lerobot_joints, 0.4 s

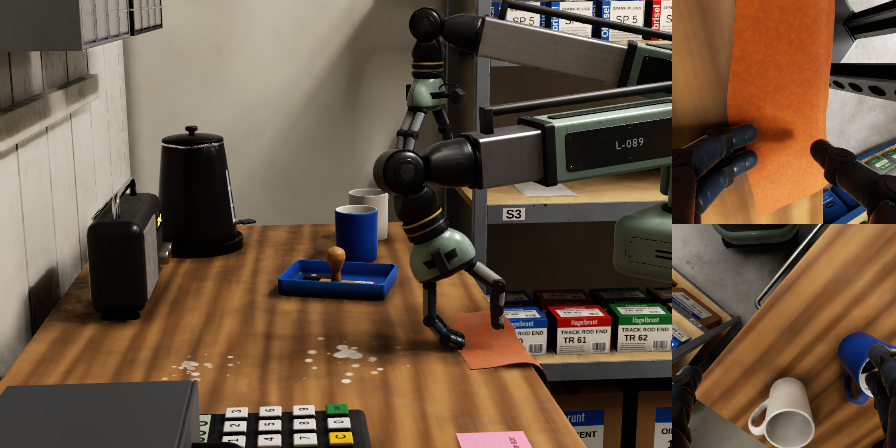R joints -27 102 234 0 -102 -63, 618 125 1063, 0 0 -100, 0 100 0, 126, tips 0 -75 146, 12 74 147, -12 74 147. L joints 57 85 75 -9 -109 -21, 233 520 908, -35 -26 -90, -72 -54 44, 41, tips 0 30 146, 12 -29 146, -12 -29 146. Torso joints 663. Camera -524 1639 1365, 66 -72 -22, -74 -67 -1
{"right_j1.pos": -27.5, "right_j2.pos": 101.9, "right_j3.pos": 234.1, "right_j4.pos": -0.1, "right_j5.pos": -101.9, "right_j6.pos": -62.6, "right_grip.pos": 100, "right_thumb_x.pos": 0.0, "right_thumb_y.pos": -74.9, "right_thumb_z.pos": 145.6, "right_index_x.pos": 11.5, "right_index_y.pos": 73.6, "right_index_z.pos": 146.7, "right_middle_x.pos": -11.5, "right_middle_y.pos": 73.6, "right_middle_z.pos": 146.8, "left_j1.pos": 56.9, "left_j2.pos": 84.9, "left_j3.pos": 74.5, "left_j4.pos": -9.2, "left_j5.pos": -109.0, "left_j6.pos": -21.2, "left_grip.pos": 33, "left_thumb_x.pos": 0.0, "left_thumb_y.pos": 29.5, "left_thumb_z.pos": 145.5, "left_index_x.pos": 11.5, "left_index_y.pos": -28.6, "left_index_z.pos": 146.2, "left_middle_x.pos": -11.5, "left_middle_y.pos": -28.6, "left_middle_z.pos": 146.3, "t1.pos": 662.8}

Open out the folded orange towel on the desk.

{"right_j1.pos": -27.5, "right_j2.pos": 101.9, "right_j3.pos": 234.4, "right_j4.pos": -0.1, "right_j5.pos": -101.9, "right_j6.pos": -62.6, "right_grip.pos": 100, "right_thumb_x.pos": 0.0, "right_thumb_y.pos": -74.9, "right_thumb_z.pos": 145.6, "right_index_x.pos": 11.5, "right_index_y.pos": 73.6, "right_index_z.pos": 146.8, "right_middle_x.pos": -11.5, "right_middle_y.pos": 73.6, "right_middle_z.pos": 146.8, "left_j1.pos": 55.0, "left_j2.pos": 85.6, "left_j3.pos": 140.1, "left_j4.pos": -7.9, "left_j5.pos": -108.4, "left_j6.pos": -19.1, "left_grip.pos": 36, "left_thumb_x.pos": 0.0, "left_thumb_y.pos": 29.5, "left_thumb_z.pos": 145.6, "left_index_x.pos": 11.5, "left_index_y.pos": -33.8, "left_index_z.pos": 147.0, "left_middle_x.pos": -11.5, "left_middle_y.pos": -32.7, "left_middle_z.pos": 147.0, "t1.pos": 662.6}
